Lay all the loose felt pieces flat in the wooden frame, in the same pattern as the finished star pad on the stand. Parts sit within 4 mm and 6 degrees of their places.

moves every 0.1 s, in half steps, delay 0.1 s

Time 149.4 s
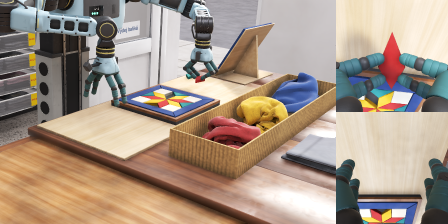C520 R456625625499600500418500558112t519434631i519566631m481566631r481434631e381561615 L536634715501600500591500458018t519517609i519482610m481483610r481516609e531574791

L385512399499476502500
L401516413498480499500
L422522433498486499500
L446528454497490501500
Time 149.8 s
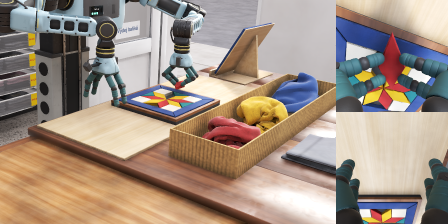C520 R456625625500600500418500558112t519434631i519566631m481566631r481434631e381561615 L517636696500600501596500472018t519517609i519482610m481483610r481516609e530580771

L467524475497494501500
L484516491
Lt500495498i500508495m500508494r500493495
Lt500496498i500507496m500507495r500494496
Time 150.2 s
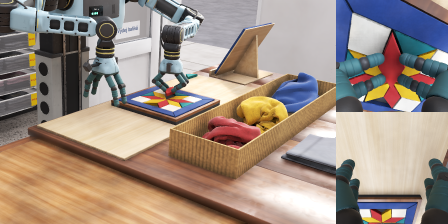C520 R456625625500600500418500558112t519434631i519566631m481566631r481434631e381561615 L509640690500600500597500476018t519517609i519482610m481483610r481516609e528584764

hold
hold
L499498502
hold
L501498503
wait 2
L501504503500498500500
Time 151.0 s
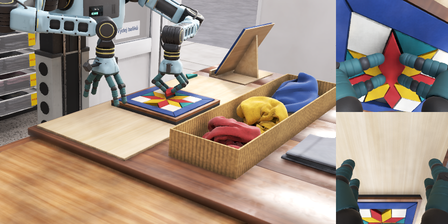C520 R456625625500600500418500558112t519434631i519566631m481566631r481434631e381561615 L510640690500600500597500476018t519517610i519482610m481483609r481517609e528584764

L502510501502498501500
L500514500
L499516502
L499514502
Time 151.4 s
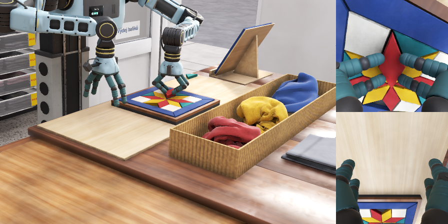C520 R456625625500600500418500558112t519434631i519566631m481566631r481434631e381561615 L510642690500600501597501477018t519517610i519482610m481483609r481517609e527584764

L501510503
hold
hold
hold
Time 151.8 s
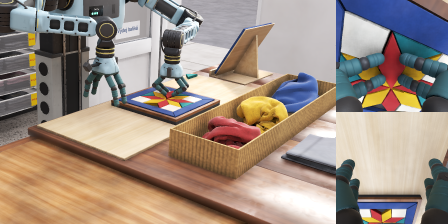C520 R456625625500600500418500558112t519434631i519566631m481566631r481434631e381561615 L510644690500600501597501477018t519517610i519482610m481483609r481517609e527585764

Lt500497498i500505497m500505496r500495496
Lt500499500i500502499m500502499r500498499
Lt500501500i500499500m500499500r500501500
Lt500504500i500496500m500497500r500504500
Lt500506500i500494500m500494500r500506500
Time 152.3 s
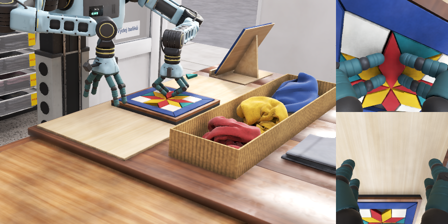C520 R456625625500600500418500558112t519434631i519566631m481566631r481434631e381561615 L510644690500600501597501477019t519518610i519482610m481482609r481517609e527585764

Li500496500m500495500
Lm500497500
hold
L499498502
L499490502t500499499
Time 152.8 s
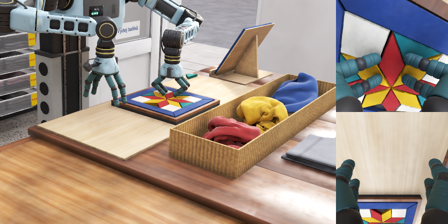C520 R456625625500600500418500558112t519434631i519566631m481566631r481434631e381561615 L510643690500600501597501477029t519523610i519478610m481477609r481523609e527585764

L500480504
L504472517500502500500
L507470534500504500500
L515472566500508500500
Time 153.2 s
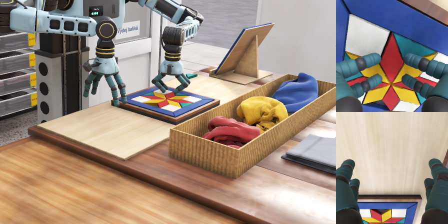C520 R456625625500600500418500558112t519434631i519566631m481566631r481434631e381561615 L510640691500600501597500477028t519522609i519478610m481477609r481523609e527584765

L527476599500512500500
L535480633500518500500i500500499
L541486660500522500500
L546490675500524500500
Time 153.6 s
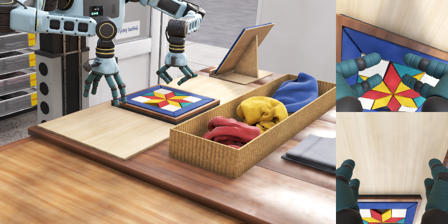C520 R456625625500600500418500558112t519434631i519566631m481566631r481434631e381561615 L515636708500600500595500469028t519522609i519478609m481477609r481523609e530580780

L546496679502526501500
L545500681502526501500
L545504681502526501500
L546508679502524501500
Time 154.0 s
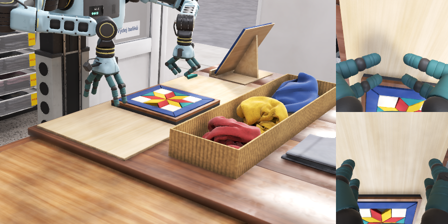C520 R456625625500600500418500558112t519434631i519566631m481566631r481434631e381561615 L523636738500600499589499455028t519522609i519478609m481477609r481523609e524569811

L545512672502524501500
L539516650503520499500
L532518626503516499500e433442549
L524524589503512499500
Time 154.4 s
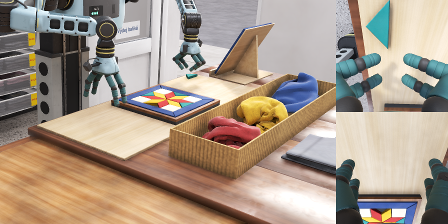C520 R456625625500600500418500558112t519434631i519566631m481566631r481434631e381561615 L531638767500600499583500444028t519522609i519478609m481477609r481523609e508552831

L514528558500508500500
L505522533
hold
hold
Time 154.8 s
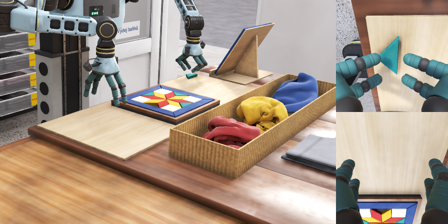C520 R456625625500600500418500558112t519434631i519566631m481566631r481434631e381561615 L533642777500600499580500440028t519522609i519478609m481477609r481523609e502548835

hold
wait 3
L499500497
hold
hold
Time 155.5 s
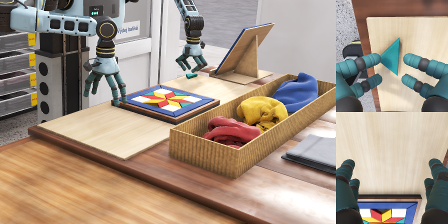C520 R456625625500600500418500558112t519434631i519566631m481566631r481434631e381561615 L533642777500600500580500440028t519522609i519478609m481477609r481523609e502548835

hold
hold
L497514501
L497530501
L497534501
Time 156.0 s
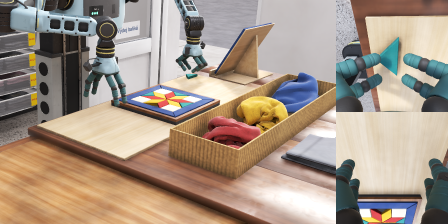C520 R456625625500600500418500558112t519434631i519566631m481566631r481434631e381561615 L533643776500600500580500440028t519522609i519478609m481477609r481523609e503548834

L499526502501498498500
hold
hold
hold
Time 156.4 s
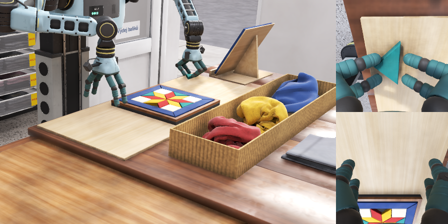C520 R456625625500600500418500558112t519434631i519566631m481566631r481434631e381561615 L533648777500600500580500440028t519522609i519478609m481477609r481523609e505550833

hold
Lt500495500i500505500m500505500r500495500
hold
Lt500495500m500505500r500495500
Lt500495500i500505500m500505500r500495500
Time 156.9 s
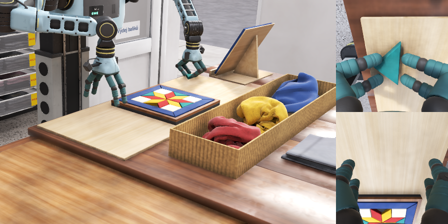C520 R456625625500600500418500558112t519434631i519566631m481566631r481434631e381561615 L533648777500600500580500440022t519519609i519481609m481480609r481520609e505550833

Lt500495500i500505500m500505500r500495500
Lt500495500i500505500m500505500r500495500
Lt500499500i500501500m500501500r500499500
Lt500498498i500504497m500503497r500497497
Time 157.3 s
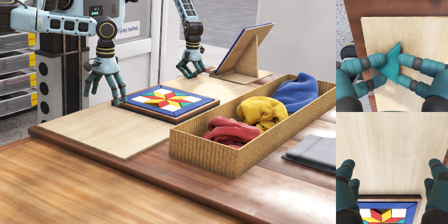C520 R456625625500600500418500558112t519434631i519566631m481566631r481434631e381561615 L533648777500600500580500440014t519514609i519484610m481485610r481515610e505550833

Lt500497497i500507495m500507495r500494495
Lt500495496i500509494m500509494r500491494
Lr500492495
L497496501t500496498i500507495m500507495r500494497
L499488502t500497499i500506496m500506496r500496498
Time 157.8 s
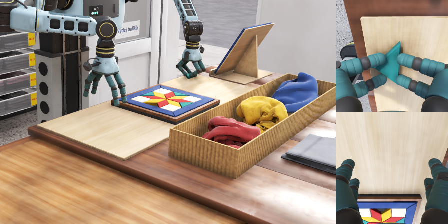C520 R456625625500600500418500558112t519434631i519566631m481566631r481434631e381561615 L533648777500600500580500440013t519514608i519484609m481485609r481514608e505550833

L499478502
L496468494500504500500t500497498
L493460482500508500500
L485456459500516500500
